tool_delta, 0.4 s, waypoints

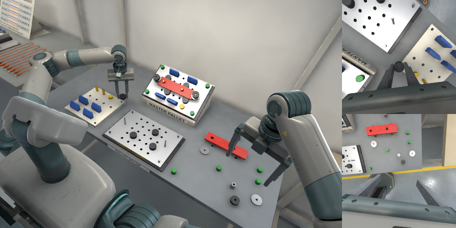R 296 555 343, 0 100 0, 70 0 -72, 128. L -201 775 893, -1 100 0, -97 -1 -24, 35. Base. Camera 867, 7 71 71, 100 -9 0

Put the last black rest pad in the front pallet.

R500500500 L626448502501500500465 B500500500
